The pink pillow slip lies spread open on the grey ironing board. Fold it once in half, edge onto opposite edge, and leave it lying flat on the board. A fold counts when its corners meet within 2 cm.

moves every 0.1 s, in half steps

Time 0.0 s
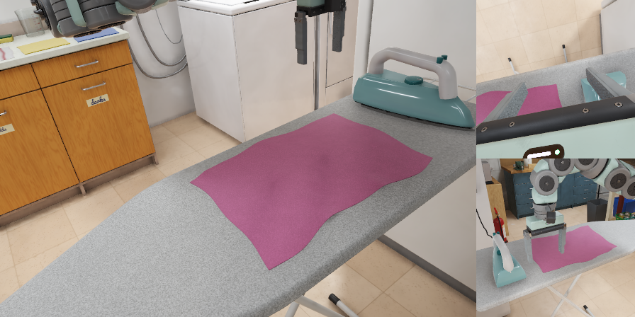C531 R546572474500600500582500557110e496505454

hold
R501500497
R501500495 B499500501
R501500490 B497501502
R501500486500502500500 B496501503
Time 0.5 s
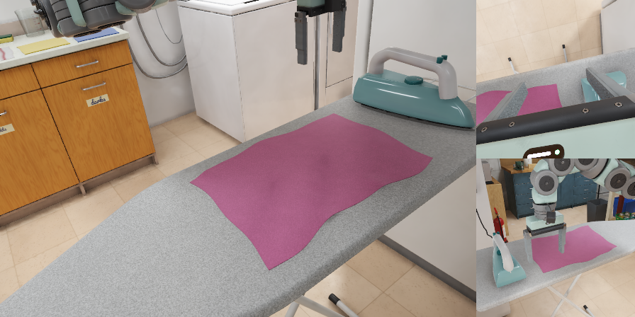C531 R546572474500600500582500558110e496505454

R502500480 B495502504
R502500476500502500500 B494502504
R503500473500502500500 B492502505
R503500466 B491502506
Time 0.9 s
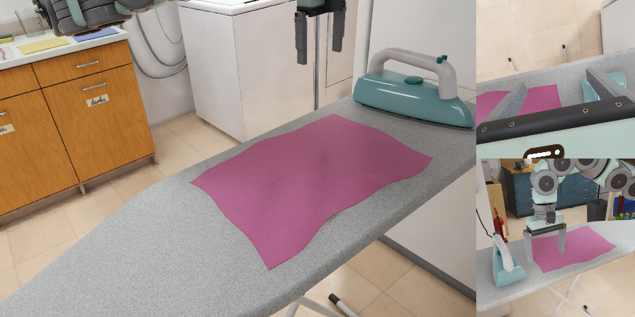C531 R546572474500600500582500557110e496505455

R504498463500504500500 B490503507
R505498460 B490503508
R505500458500504500500 B489503509
R505500453500504500500 B488503509
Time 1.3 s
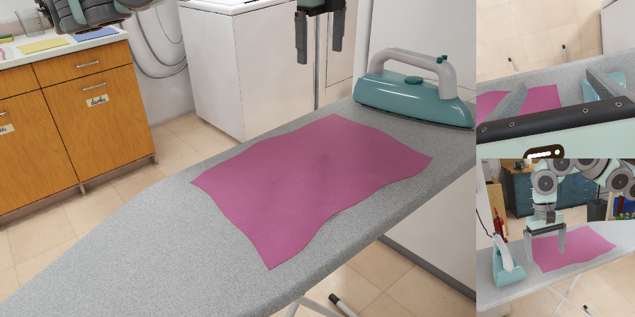C531 R546572474500600500582500557110e495505458

R505500449500504500500 B486504509
R506500446500504500500 B486504510
R506500446500504500500 B485504511
R506500443499504498500 B485504511
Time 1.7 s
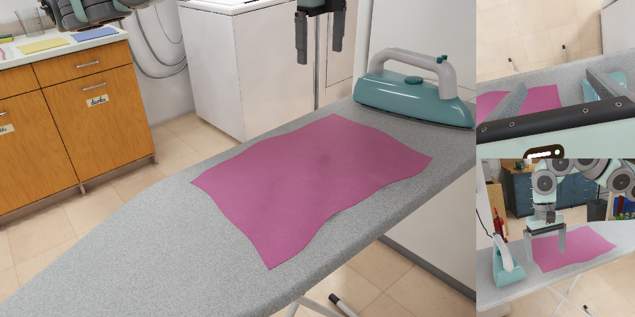C531 R546572474500600501582500557110e494505460

R506500443499504498500 B484504511
R506500439500506500500 B484504511
R504500440500506500500 B484504511
R506500439498506501500 B484505512
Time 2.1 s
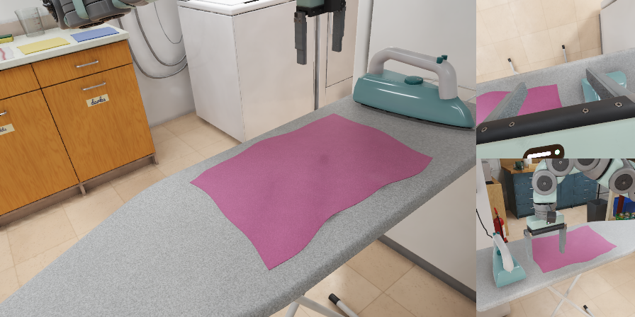C531 R546572474500600501582499557110e493504464

R506500439498504501500 B484505512
R507500440500504500500 B484504512
R506500439500504500500 B484504511
R507498440499506498500 B484504511
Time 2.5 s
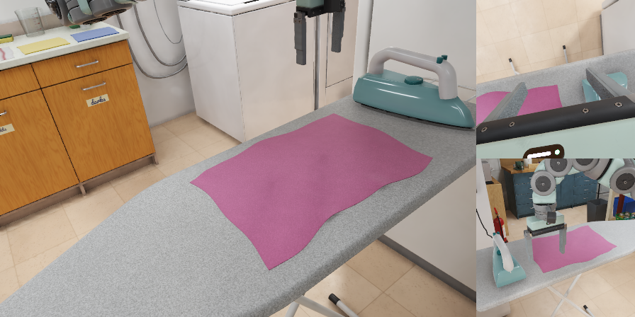C531 R546573474499600501582500557110e492503468

R508498442499506498500 B485504511
R506500443 B485504511
R506500446500504500500 B486504510
R503500450500504500500 B487504510
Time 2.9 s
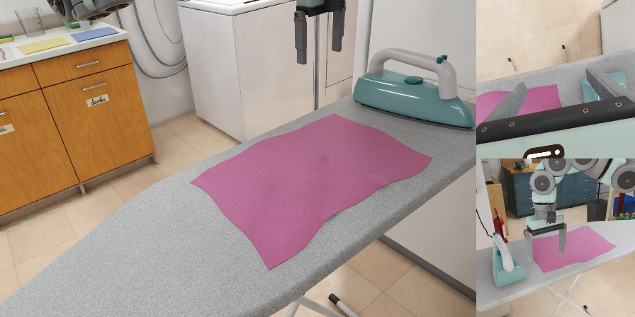C531 R546572474500600501582500557110e492501472

R503500450498504501500 B487504509
R504500456497504499500 B488504509
R505500460499504498500 B489503508
R505500460 B490502507
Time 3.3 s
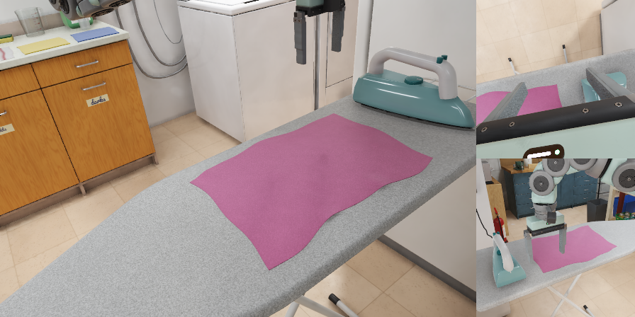C531 R546572474500600500582500557110e491499476

R505500465500502500500 B491502506
R505500472500502500500 B492503506
R503500473 B493502505
R501500478498502501500 B494501504
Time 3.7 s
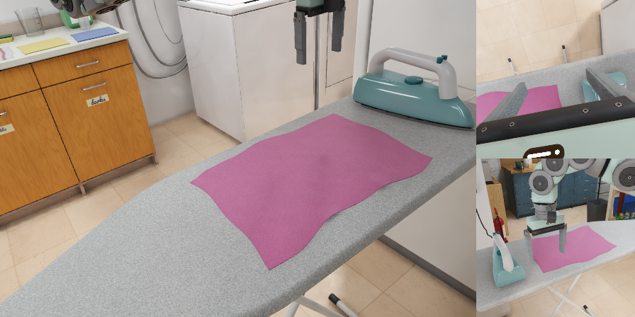C531 R546572474500600501582500558110e491498479

R502500483 B495501503
R504498491 B497501503
R501498490499502498500 B498501502
hold
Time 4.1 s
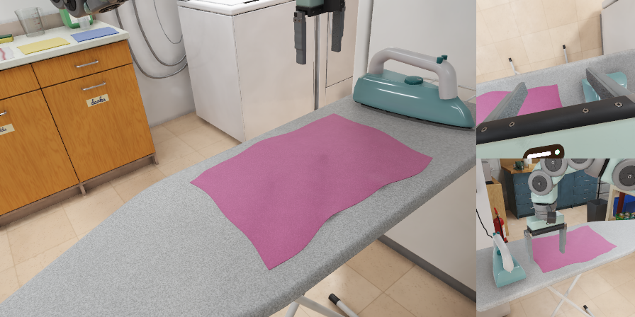C531 R546572474500600500582500557110e492498481

R500500500500500500500
hold
R500500500
hold
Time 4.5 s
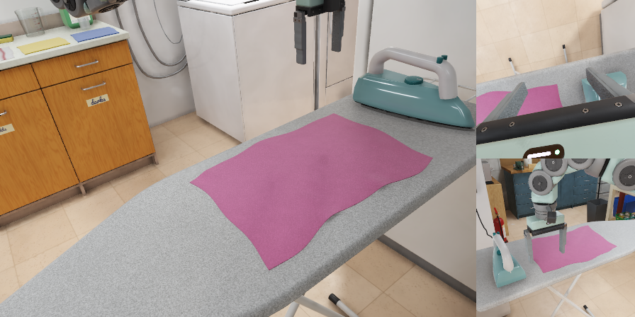C531 R546572474500600500582500557110e492498481

hold
R486500460500510500460
R473500421500518500460
R461500398500522500460
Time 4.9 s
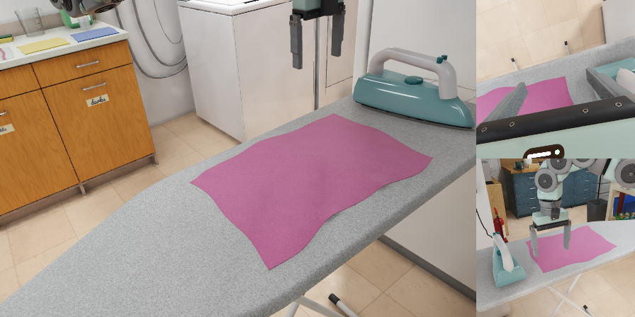C531 R542572464500600500586500550110e489497476

R461500405500522500500
R457502405500522500500
R453504407500522500465
R447506408500522500500e458494439
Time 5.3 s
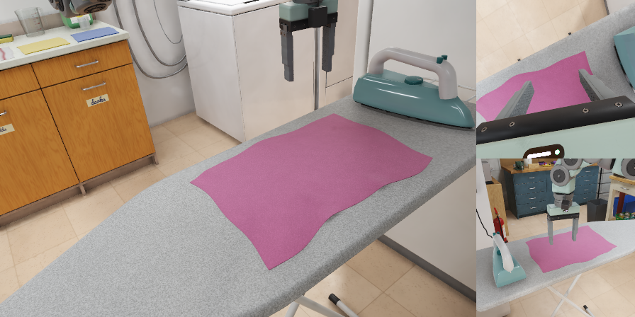C531 R533573444500600500593500536081e482495463

R447506413500522500500e456504440
R442508416500522500500e452508440
R439508418500524500500e448508442
R432510419498524501500e441508446
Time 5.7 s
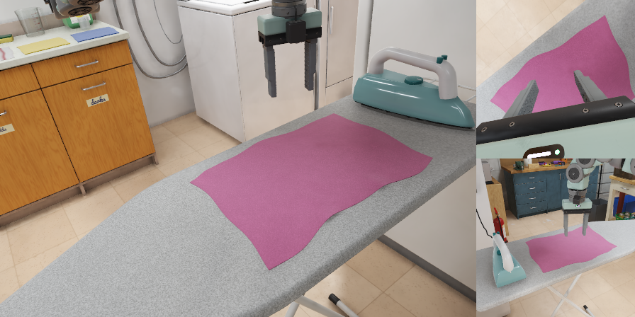C531 R521574426500600500598500520068e472496450

R432512426500522500500e442508448
R430514432500520500500e441512451
R432514438500520500500e439538450
R426516441500520500500e437550451
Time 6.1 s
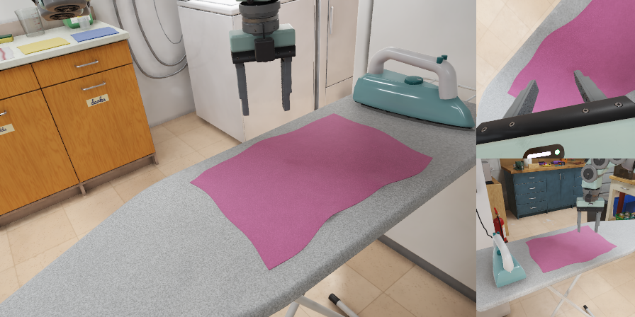C531 R506577412500600499600500505068e460500440

R422518441500522500500e428542456
R415522445500522500500
R413522446500522500500
R410526453502522499500
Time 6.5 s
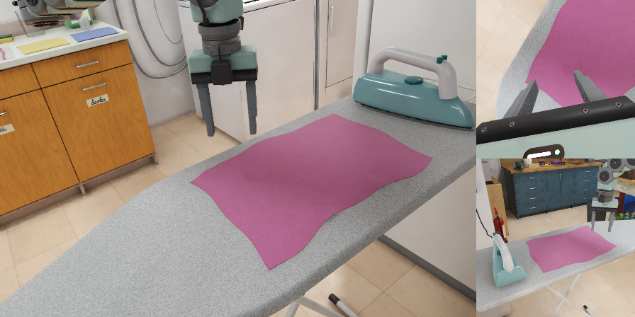C531 R489581401500600499599500489068e445507432

R411528459502522499500
R436520473500516500500
R471508487500508500500
hold
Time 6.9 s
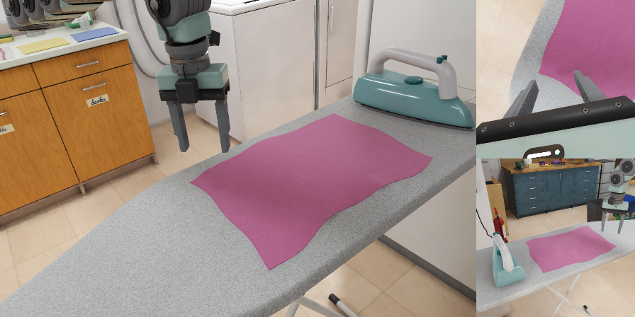C531 R478585396500600500598500480068e433512428

hold
hold
R500526500
R498554501
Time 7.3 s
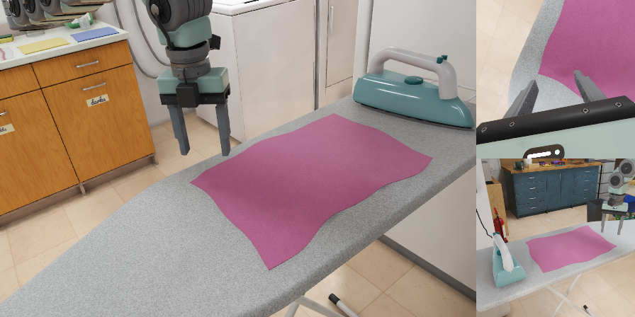C531 R478588396500600500598500480068e433513428

R498570504
R495568503
R497556502
R500542500
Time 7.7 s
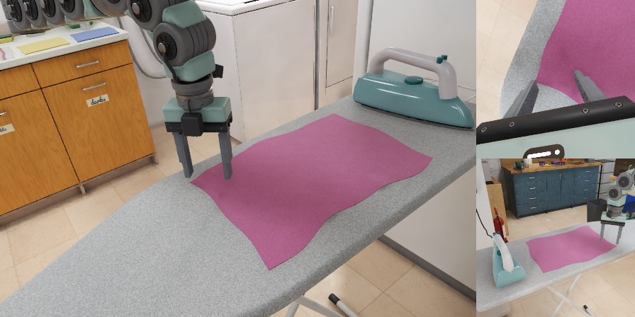C531 R477601396500600500598500480068e433519428

R501534502
R500528500
R498516501
hold
hold
